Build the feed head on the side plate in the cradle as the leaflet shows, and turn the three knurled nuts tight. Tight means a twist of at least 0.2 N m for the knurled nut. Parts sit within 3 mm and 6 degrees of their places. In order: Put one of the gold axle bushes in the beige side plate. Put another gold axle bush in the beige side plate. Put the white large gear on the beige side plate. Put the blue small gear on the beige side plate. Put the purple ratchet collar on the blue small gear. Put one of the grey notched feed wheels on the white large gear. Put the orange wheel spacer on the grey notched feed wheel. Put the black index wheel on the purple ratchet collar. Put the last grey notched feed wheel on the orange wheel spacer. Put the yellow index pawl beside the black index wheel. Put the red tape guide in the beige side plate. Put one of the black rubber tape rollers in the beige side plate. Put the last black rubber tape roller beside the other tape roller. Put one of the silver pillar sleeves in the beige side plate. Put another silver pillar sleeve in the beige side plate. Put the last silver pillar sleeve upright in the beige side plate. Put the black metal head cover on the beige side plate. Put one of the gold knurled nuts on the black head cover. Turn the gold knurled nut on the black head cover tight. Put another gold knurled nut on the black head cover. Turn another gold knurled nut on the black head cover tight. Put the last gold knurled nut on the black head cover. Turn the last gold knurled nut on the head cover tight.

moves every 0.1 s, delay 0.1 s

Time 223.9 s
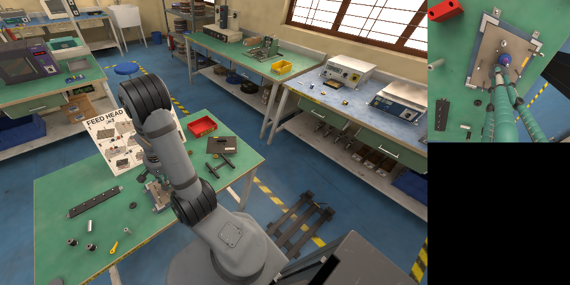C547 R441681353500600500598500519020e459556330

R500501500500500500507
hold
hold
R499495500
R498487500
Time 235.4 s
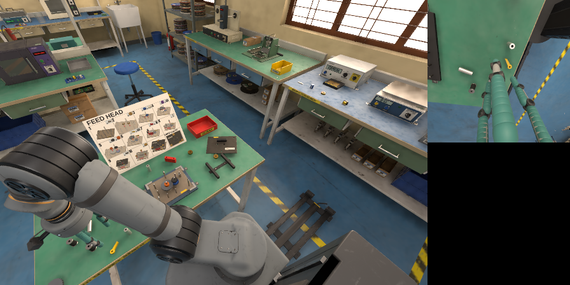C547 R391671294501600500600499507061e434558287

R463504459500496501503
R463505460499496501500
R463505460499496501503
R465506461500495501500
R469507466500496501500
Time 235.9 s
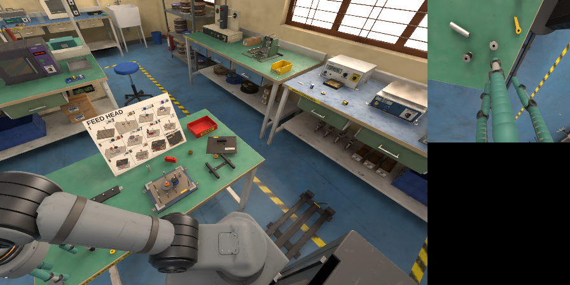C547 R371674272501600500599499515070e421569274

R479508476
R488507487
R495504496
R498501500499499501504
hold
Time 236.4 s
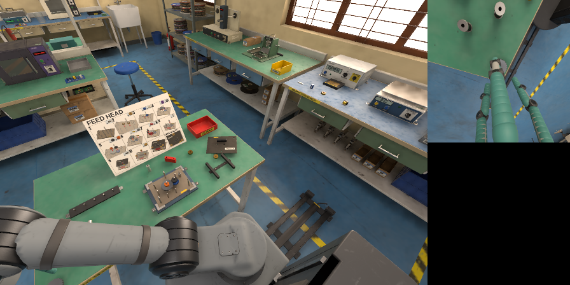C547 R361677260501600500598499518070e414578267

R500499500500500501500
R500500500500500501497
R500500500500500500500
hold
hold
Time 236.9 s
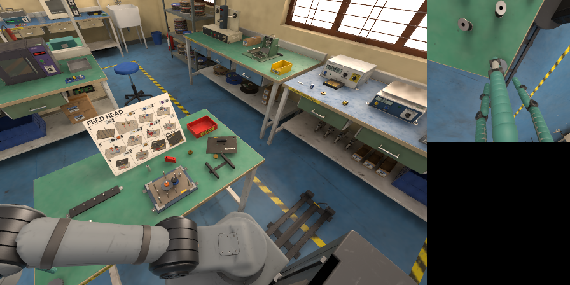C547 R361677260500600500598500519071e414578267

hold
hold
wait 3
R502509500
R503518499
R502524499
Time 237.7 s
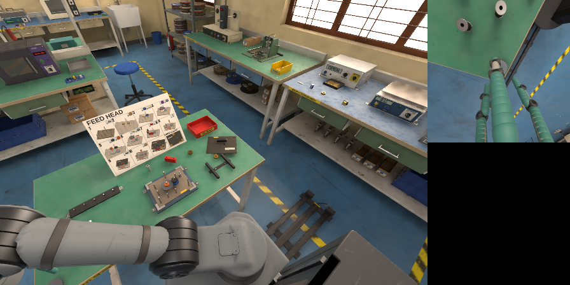C547 R362680261500600500598500519071e414578267

R501525499
R501521500
R500515500
hold
R500502500
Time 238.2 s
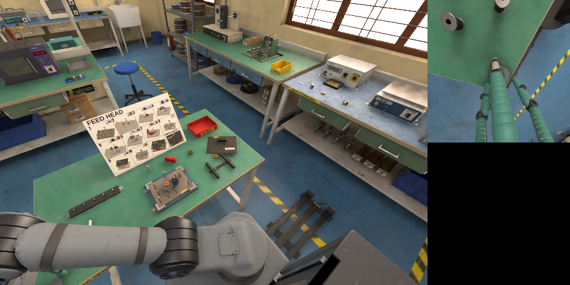C547 R362691260500600500598500519071e411584267

hold
R500500500500500500473
hold
hold
hold
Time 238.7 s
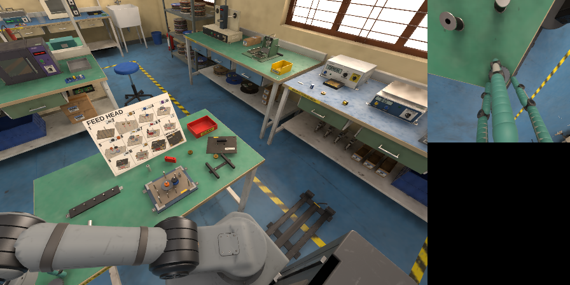C547 R362691260500600500598500519060e411584267

hold
hold
hold
hold
hold
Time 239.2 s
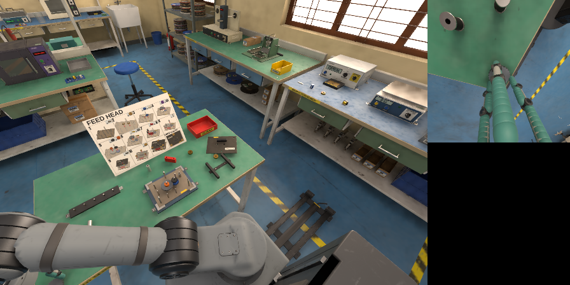C547 R362691260500600500598500519052e411584267

hold
R502491503
R506482508
R516479519
R526480530
R531484538
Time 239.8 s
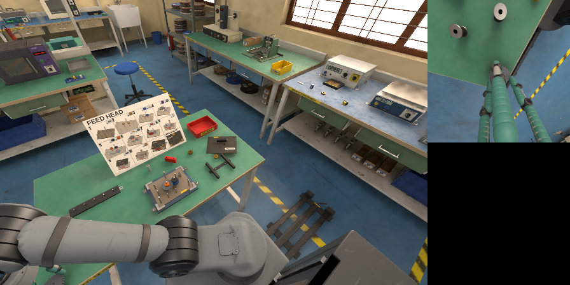C547 R366685264499600500598501519052e414577270

R534487542
R535490541
R536492541
R536494541
R536494542
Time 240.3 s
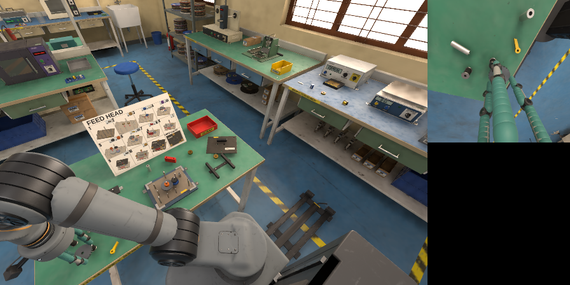C547 R383678286499600500598501519052e427563284

R536494541
R536494541
R536494541
R536493541
R535494541
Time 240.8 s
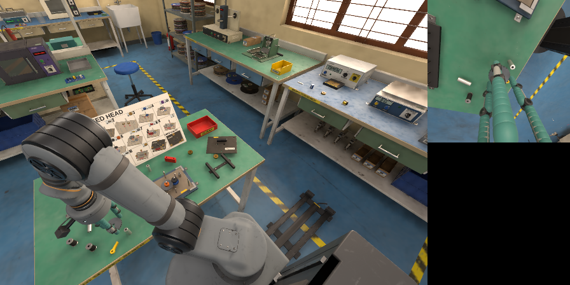C547 R403675308499600500598501519052e440556298

R536494542
R536494542
R536494541
R536494541
R536495541
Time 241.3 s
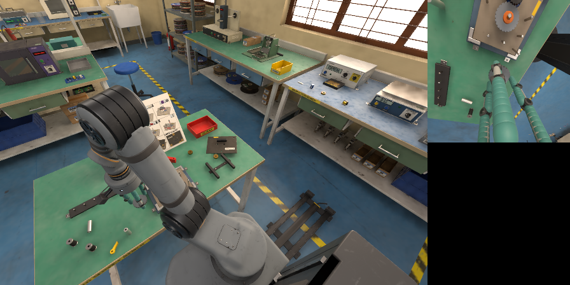C547 R422671330499600500598501519052e454552311

R535496540
R531498537
R524502529
R516506519
R508508510
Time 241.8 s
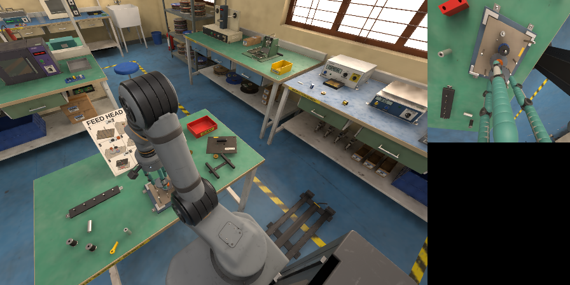C547 R439670350500600499598501519052e465551323

R503507503
R500504500
hold
hold
hold
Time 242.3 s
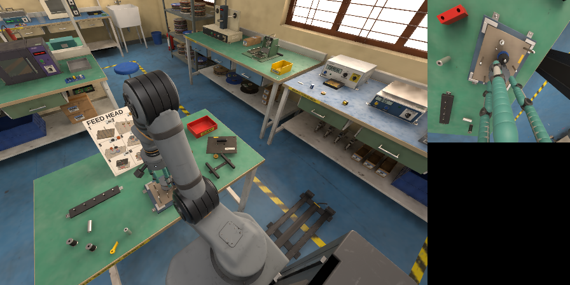C547 R442673353500600500598500519052e465552326

hold
R499502500
R499503500
R499504500
R500505499
R500506500
R500506500
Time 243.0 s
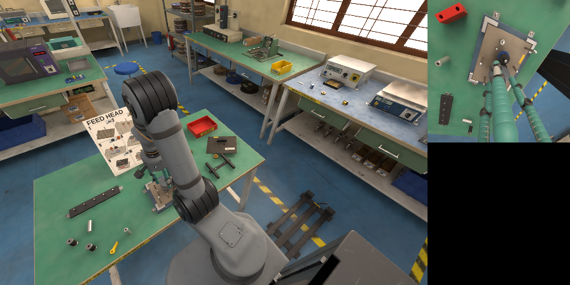C547 R441675353500600500598500519052e464553327

R500505500
R500504500
R500504500
R500504500
hold
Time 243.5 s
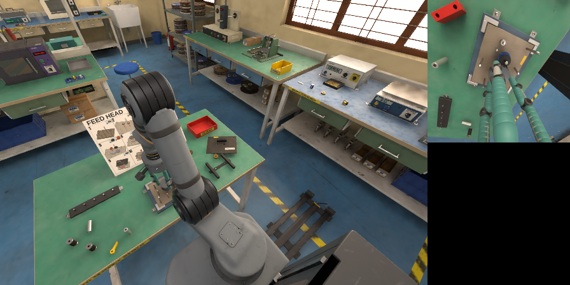C547 R441677353500600500598500519052e462554329

hold
R500500500
hold
hold
hold
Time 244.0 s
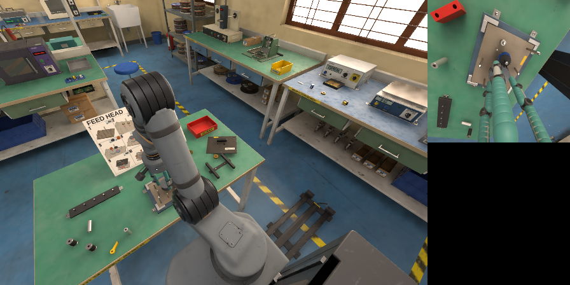C547 R441678353500600500598500519052e462554329

R500500500500500500514
R500500500500500500507
hold
hold
hold
R499493499
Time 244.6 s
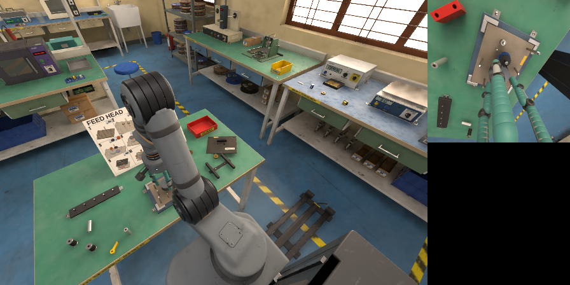C547 R441678353500600500598500519060e462554329

R497484496500499500500
R493479488500487500500
R487482480500472500495
R484487475500463500500
R483492472500460500492
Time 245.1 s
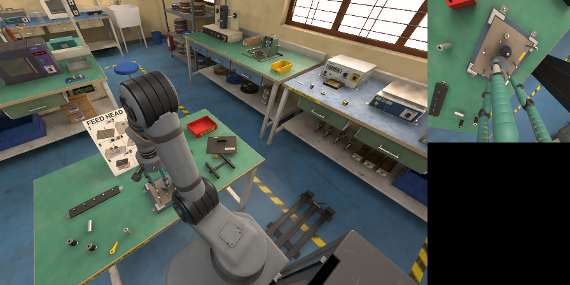C547 R438670348500600500592500538059e465551321

R483497471500459500500
R482500471499458500500
R481501472499459499500
R481502472499459500495
R482503471499459500500
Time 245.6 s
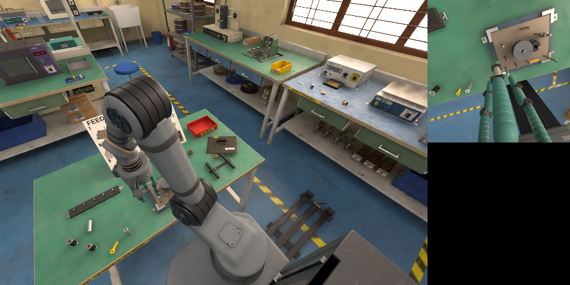C547 R430668334500600500546500589051e462550313

R483504471500459500495
R482504472500459500500
R482504472499460500497
R482504471499459500500
R482504472499459501500
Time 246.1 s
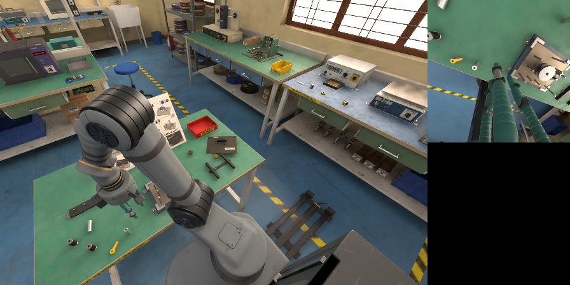C547 R419670317501600501463500593040e455551307

R482505471499459501500
R482505472499459500495
R482505471500459500500
R482505471500459500495
R483505471499459501500
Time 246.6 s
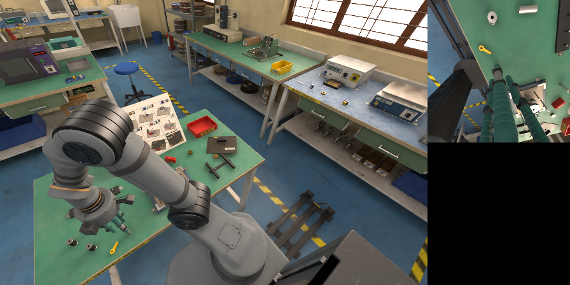C547 R409673302500600500409500541035e447554300

R483506473499460501500
R486508477500469500500
R489509483500481500500
R493506490499491501500
R498502497499497501503
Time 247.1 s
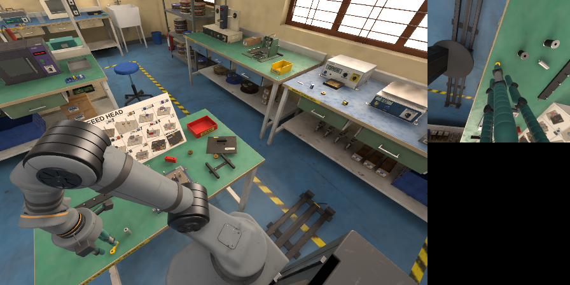C547 R401677289501600501402501480031e439558293

R500500500500500500503
R500500500500500500500
R500500500500500500496
hold
hold
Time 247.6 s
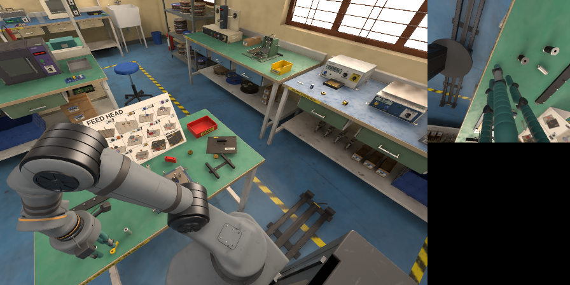C547 R401677287500600500403500477033e439559293

hold
hold
R500509500500498500500
R500519500500495500500
R500525500500494500500
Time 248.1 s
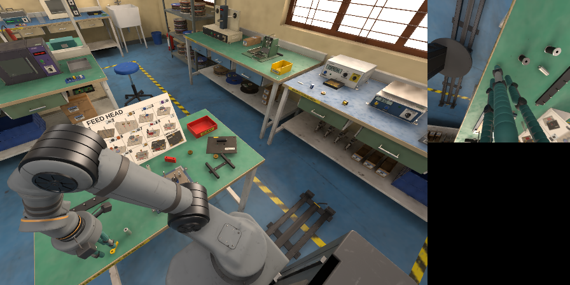C547 R400680288500600500403500475030e438559293

R500526500500494501500
R500522500500496501500
R500515500
R500507500
R500502500
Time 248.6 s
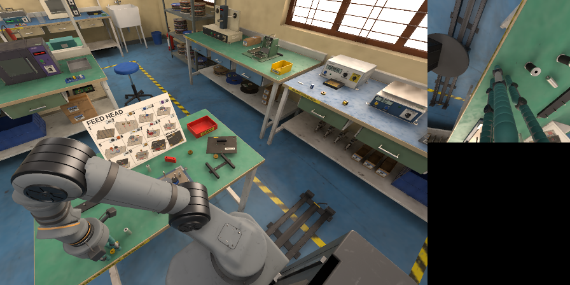C547 R401691287500600500405500468030e430566292

hold
R500500500500500500477
hold
hold
hold
hold
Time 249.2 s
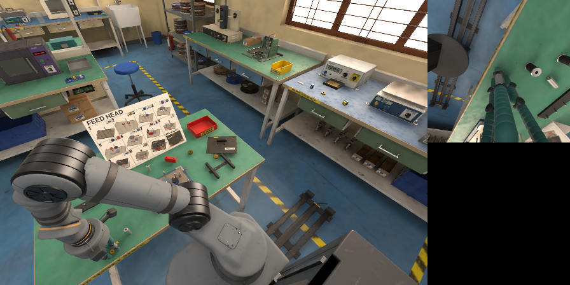C547 R401691287500600500405500469018e430566292

hold
hold
hold
hold
hold
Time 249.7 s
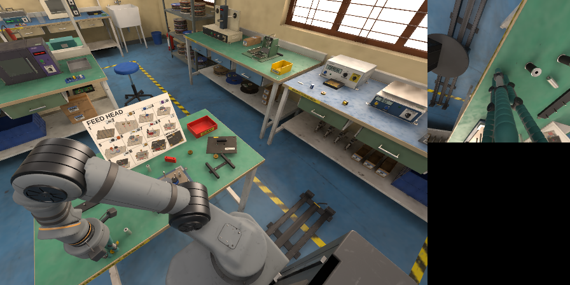C547 R401691287500600500405500469014e430566292

R500490501
R501479502500501500500
R504471506500507500500
R507468511500516499500
R511471517500527499500
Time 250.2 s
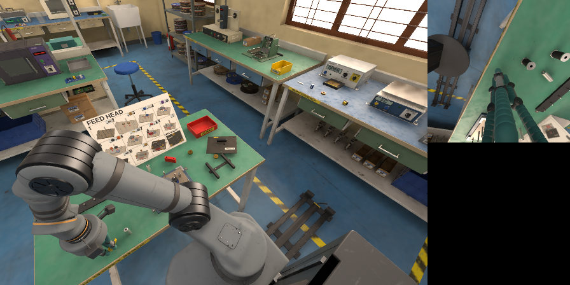C547 R401683289499600500404499473014e436561293

R514477521500536499500
R517482524500539500500
R518486526500540500500
R518490528500540499500
R518493529500539499500
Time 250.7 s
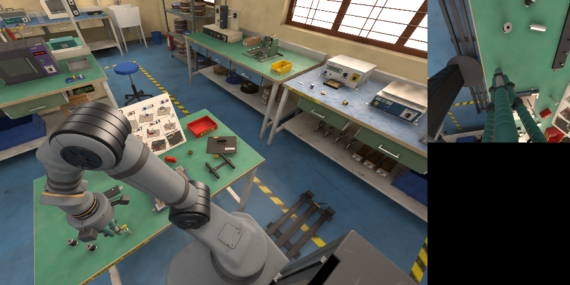C547 R409671300499600500407499536014e449553300

R518495530500539499500
R520497530500540500500
R520499529500540500500
R520499529500540500500
R519499529500539499500
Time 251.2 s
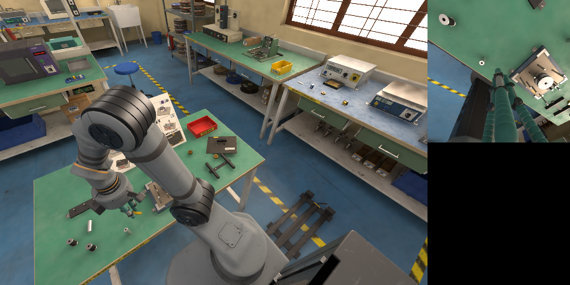C547 R419669316499600499456500590014e458550308

R520500530501540499500e508498508
R520500529501539499500
R519500528501539500500
R519500529500539500500
R519500530500540500500
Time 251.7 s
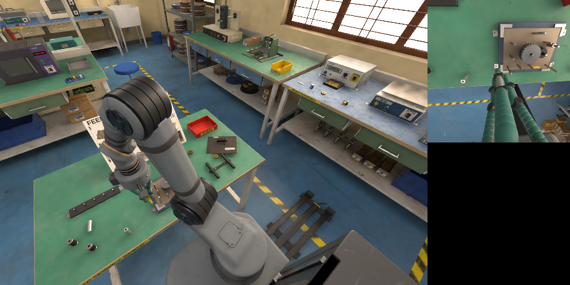C547 R430668332500600500528500596014e464549314

R519500530501539499500
R520500530501539499500
R520500531500540499500
R520501531500540500500
R520502530501539500500
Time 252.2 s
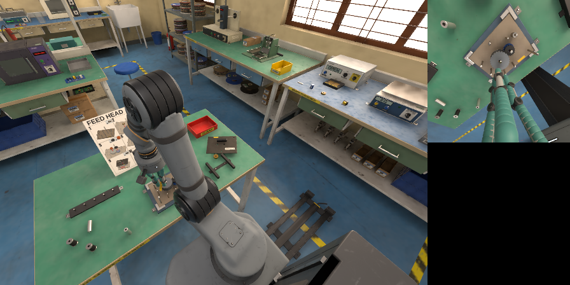C547 R440668348500600499586501551014e468550322

R520502528501539499500
R519504528501539499500
R518507528501538500500
R515510523501531500500
R511511516500522500500
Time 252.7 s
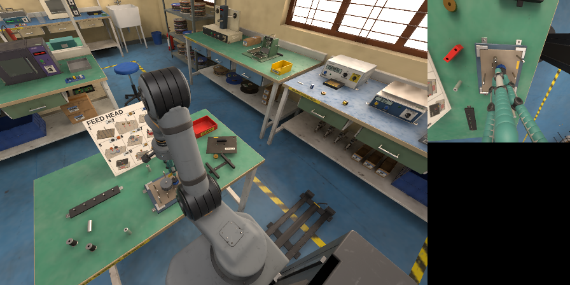C547 R451671364500600500598500479014e471552331

R505509508501511500500
R501507502
R500504499
hold
hold
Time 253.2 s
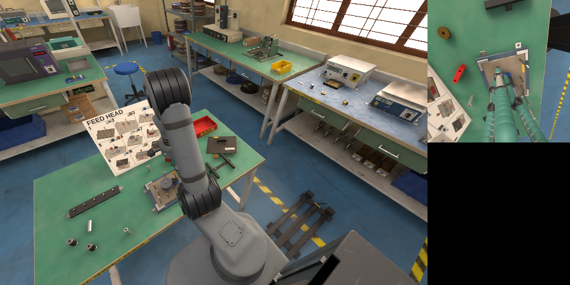C547 R454675368500600500591501459014e471554336

hold
R500501500
R500502500500498500500
R500503500
R500504500
R500505500
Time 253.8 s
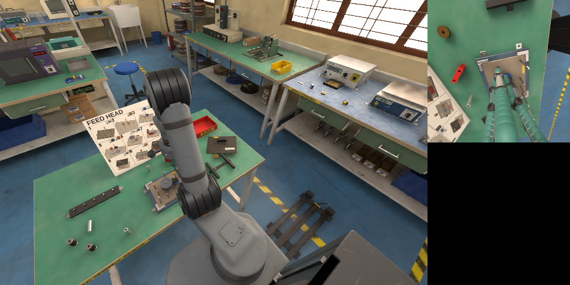C547 R454676368500600500592501461014e470555337

R500505500
R500505500
R500505500
R500505500
R500505500
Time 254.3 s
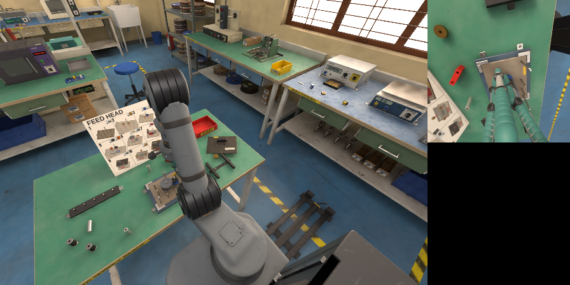C547 R454678368500600500592500461014e469556339

R500505500
R500506500
R500504500
hold
hold
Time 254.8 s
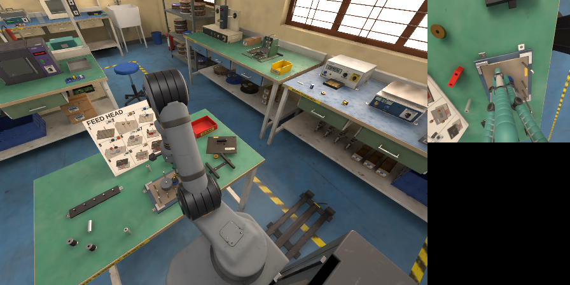C547 R454681368499600500592501461014e468557340

R499503499
R499503499500500499514
R499503499499500500507
hold
R500500500500500500500
R500498500
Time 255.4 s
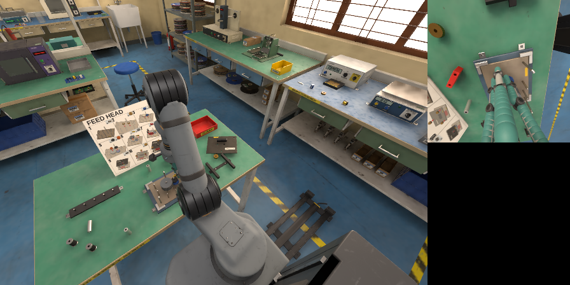C547 R454682368500600500592500461021e468557341

R499491500
R498483502500497500500
R497479507500487500505
R494481512500475500500
R491487517500467500500
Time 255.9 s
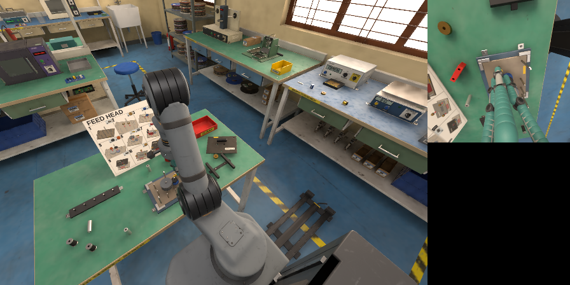C547 R453675369500600500595500469021e470555337

R490492520500464500504
R489497521500463500500
R488500521500462500503
R488503522500462500500
R488504522500462500500
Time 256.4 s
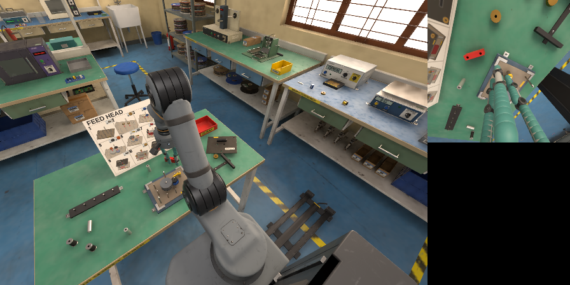C547 R447671379500600500594500534032e470557343

R488505522500462501500
R488505522500462501505
R489506521500463501500
R489507520500464500503
R491509516501474500500
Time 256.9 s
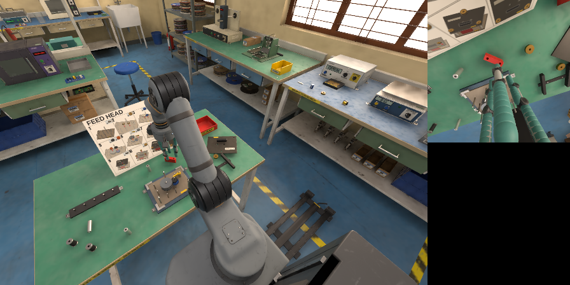C547 R441674391500600499549500587037e467564352

R493510512501486501500
R496506506501494501500
hold
R500500500
hold
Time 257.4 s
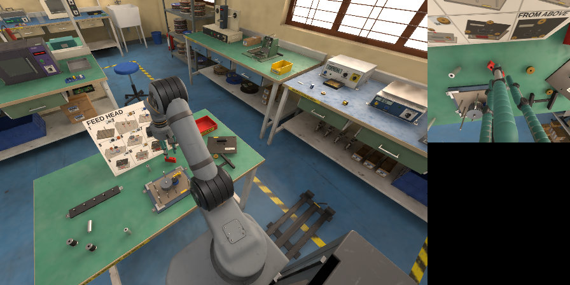C547 R438677396500600500524500597038e465569356

R500501500500500500504
R499507500500499500500
R498515500500498500505
R498520500500497500500
R499521500500497500500
